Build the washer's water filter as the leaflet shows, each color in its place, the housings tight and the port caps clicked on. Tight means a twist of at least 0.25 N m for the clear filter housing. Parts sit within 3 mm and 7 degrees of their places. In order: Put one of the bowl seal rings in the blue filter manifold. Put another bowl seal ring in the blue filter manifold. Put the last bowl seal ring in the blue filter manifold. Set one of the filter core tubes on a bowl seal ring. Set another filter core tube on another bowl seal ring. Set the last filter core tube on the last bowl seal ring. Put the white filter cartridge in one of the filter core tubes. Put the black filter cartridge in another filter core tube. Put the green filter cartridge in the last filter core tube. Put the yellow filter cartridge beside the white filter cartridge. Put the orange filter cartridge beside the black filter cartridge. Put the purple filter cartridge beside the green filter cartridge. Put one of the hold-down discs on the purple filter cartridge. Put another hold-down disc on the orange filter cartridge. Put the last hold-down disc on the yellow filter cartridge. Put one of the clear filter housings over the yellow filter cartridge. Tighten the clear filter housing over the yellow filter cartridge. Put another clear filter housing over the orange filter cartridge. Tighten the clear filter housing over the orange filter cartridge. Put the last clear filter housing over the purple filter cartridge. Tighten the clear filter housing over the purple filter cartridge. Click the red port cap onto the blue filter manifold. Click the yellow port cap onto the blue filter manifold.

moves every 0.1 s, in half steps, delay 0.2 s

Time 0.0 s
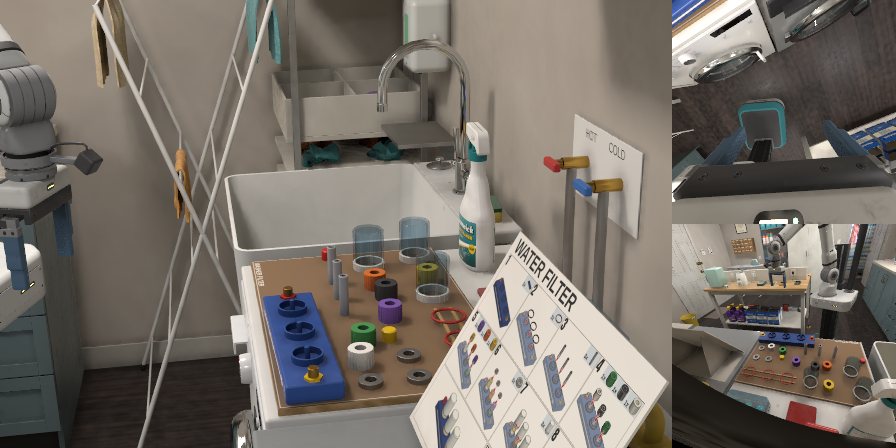C519 R398623554500600500478500402110e342522615

hold
B502500501
B508500505
B517500511
B525501519
B532501527
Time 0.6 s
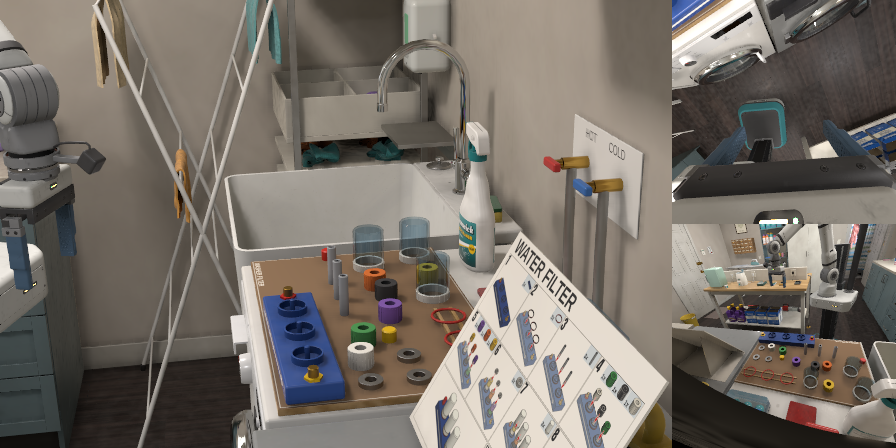C519 R402623554501600500479500402110e345522614

R502500500 B538501532
B543502537
B547502541
B550503543
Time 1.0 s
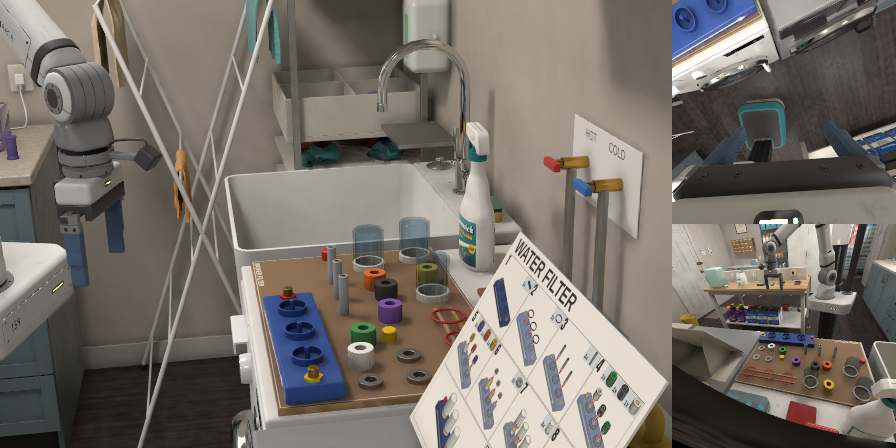C519 R422623557500600500485500401110e362522613

B550503544
R500500502 B548504543
B545505539
B541505533
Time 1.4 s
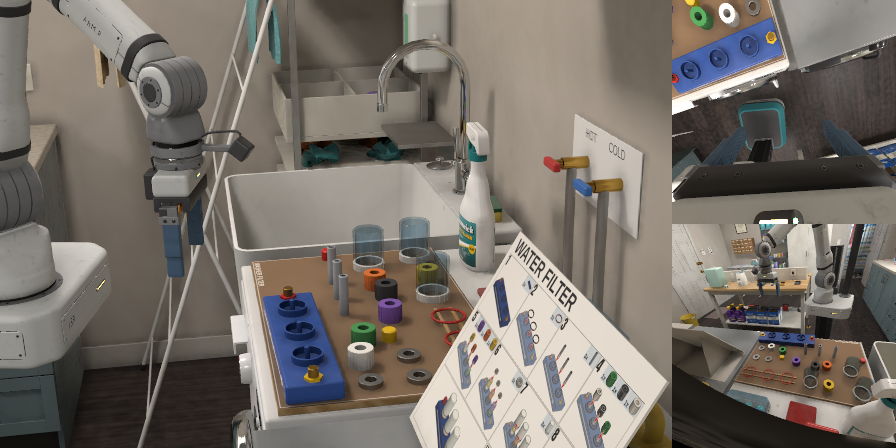C519 R451623564500600500495500400110e385522614

B535506524
B528506516
R496500497 B521507504
B513508496
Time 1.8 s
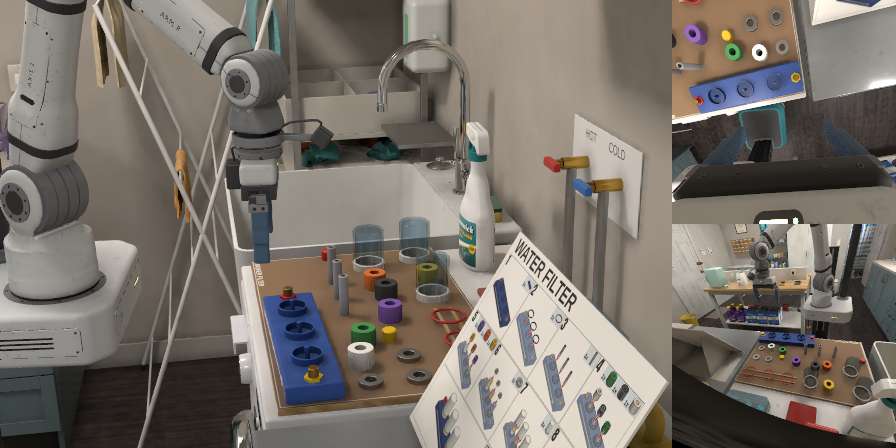C519 R473623574500600500505500400110e403522617

hold
hold
R498498502
hold
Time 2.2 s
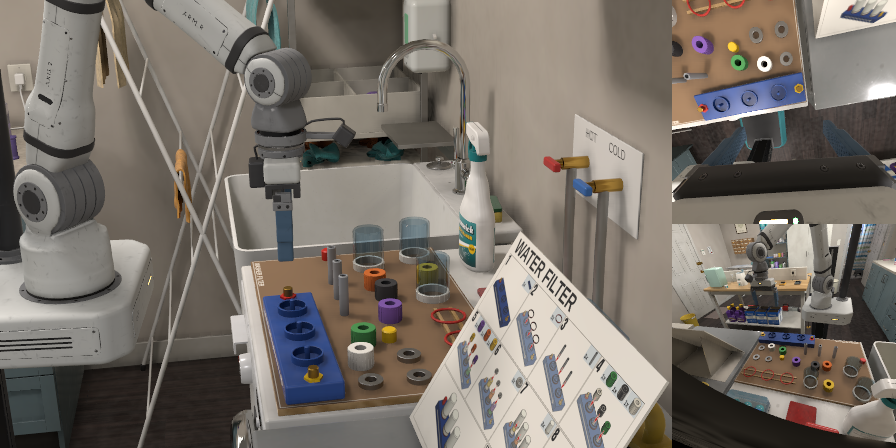C519 R476623574500600500505500400110e406522617

hold
hold
hold
hold
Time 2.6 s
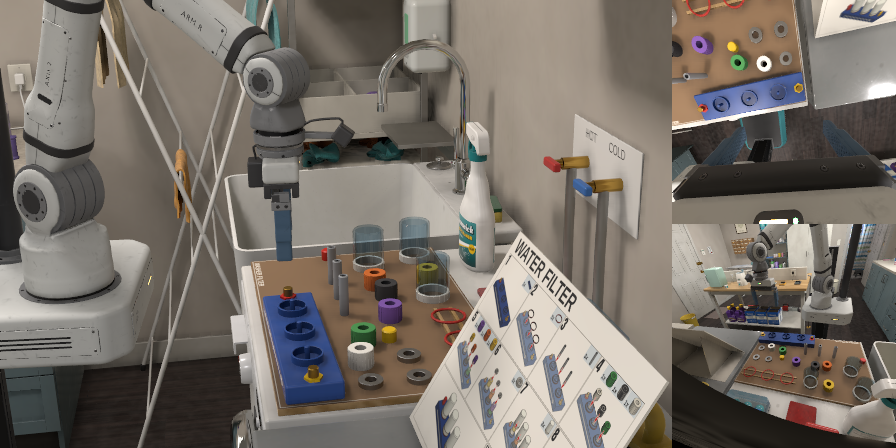C519 R476623574500600500505500400110e406522617

R504500509500500500460 B500500500
R510500522500498500500
R520500545500496500500
R528502565500496500500
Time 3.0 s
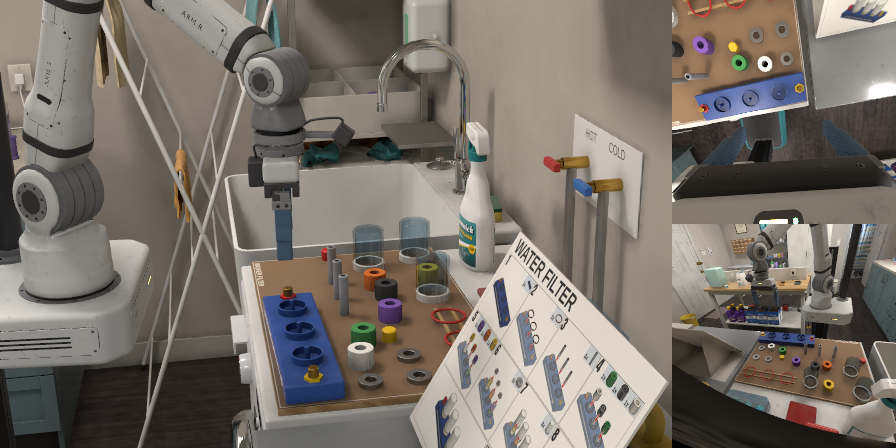C519 R478623576500600500505500400101e406522618

R538506585500494500500
R546508597500492500500
R549510602500492500500
R552512598502492500500
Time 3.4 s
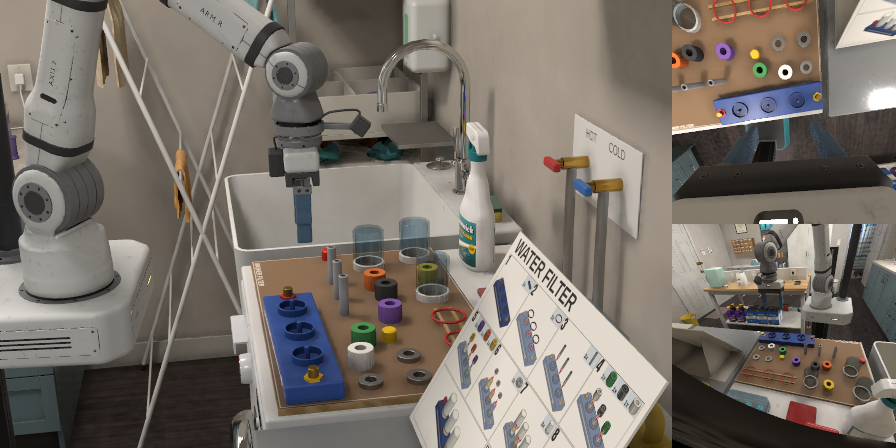C519 R485624593500600499510499400070e408522622

R546512587502492498500
R537512571
R525508550500496498500
R516506530
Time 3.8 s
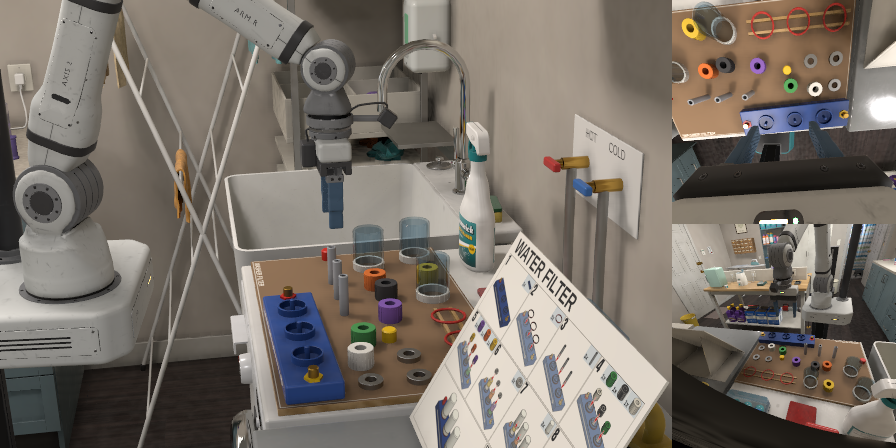C519 R495627612500600500515500401070e414524626

hold
R502500502502500500500
hold
hold
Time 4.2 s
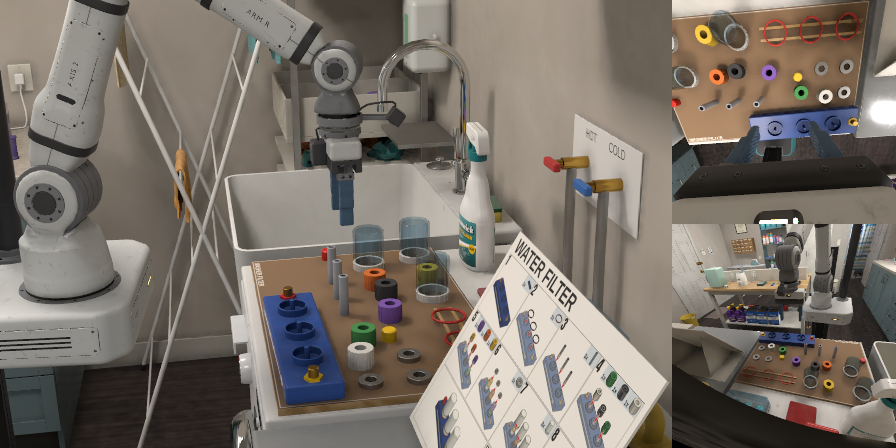C519 R497628616500600500516500401070e416524627

R512512502500510500500
R525526505500522500500
R549548508500540500500
R569568512500558500500
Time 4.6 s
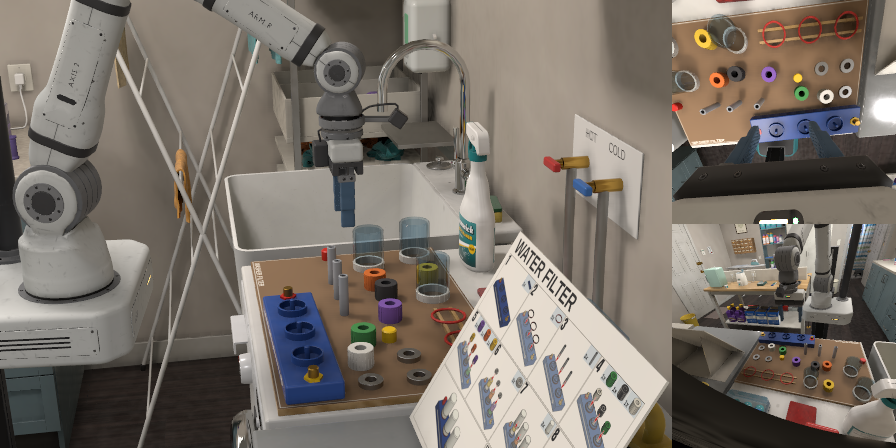C519 R499630616500600500508500400070e420526626

R582582517500566500500
R592588519500570500500
R594590517500572498500
R593590517498572498500
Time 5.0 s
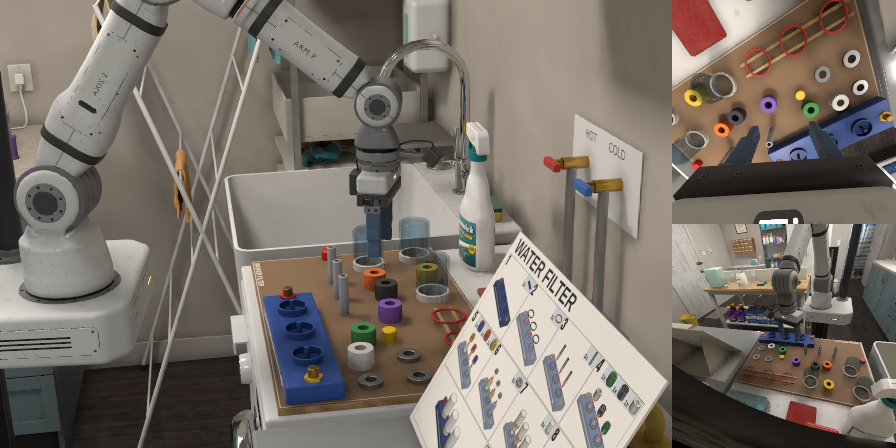C519 R516647620499600500462500408070e440537626

R587584515500570498500
R579576514500564498500
R558556508500548498500
R534534505500530498500
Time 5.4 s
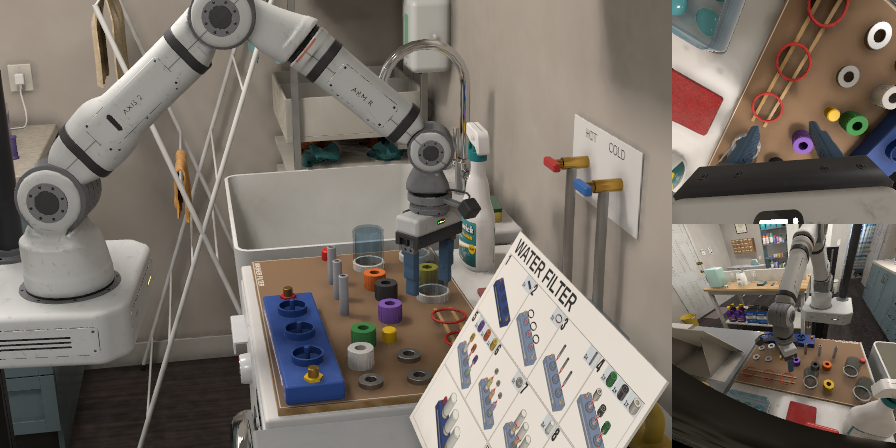C519 R535666623499600500421499439070e459554627

R514512503500514498500
hold
hold
hold
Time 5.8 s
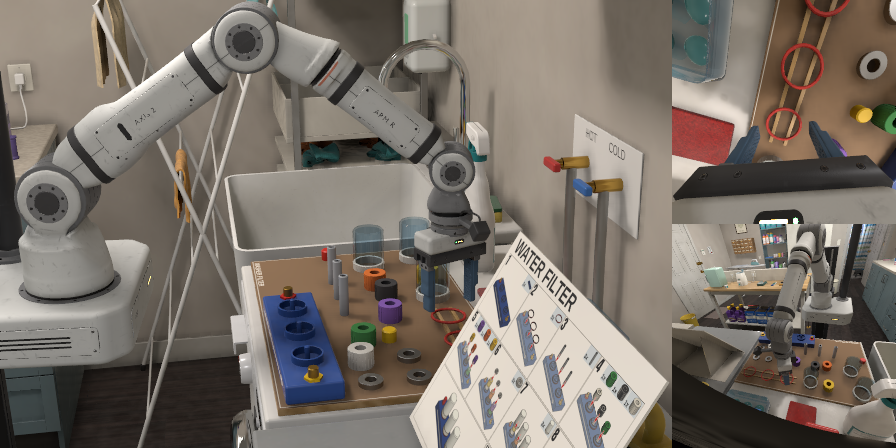C519 R540670624500600500413500450070e463559627

R500510502
R497520504
R498524502
R500520500
R500514500
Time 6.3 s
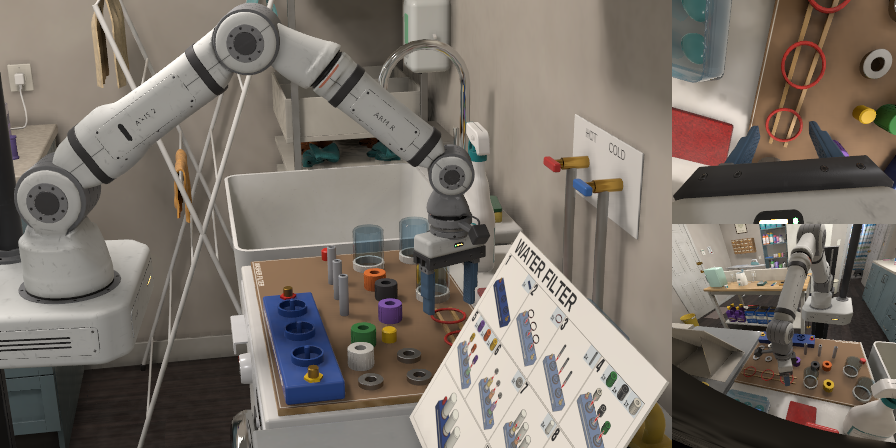C519 R540673624500600500413500450070e465560627

R500510500500500500460
R500504500500500500460
R500500500500500500460
R500500500500500500460
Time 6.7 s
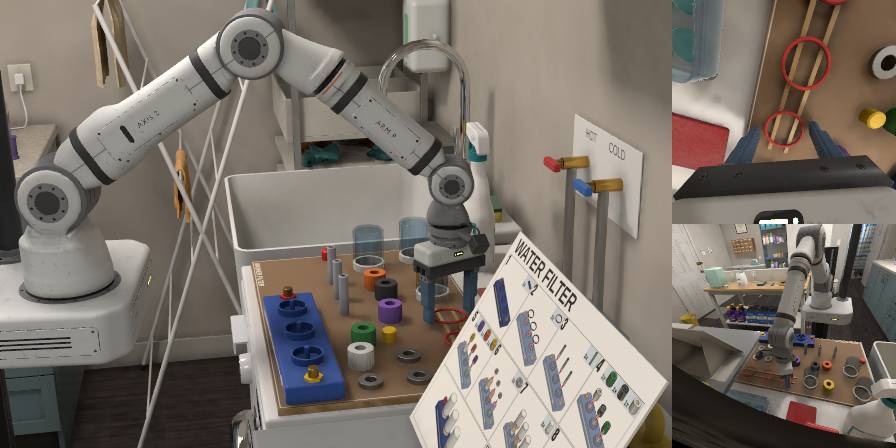C519 R540676624500600500413500450070e465562627

R500500500500500500460
R500500500500500500490
R500496500500500500490
R498480502500500500490
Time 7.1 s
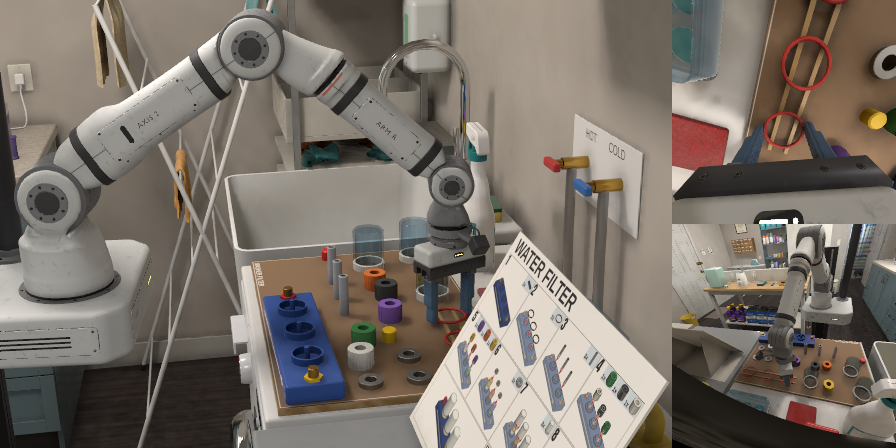C519 R540676624500600500413500450057e466562627

R496458501
R486430499500498500500
R470412498500492500500
R433422497500484500500
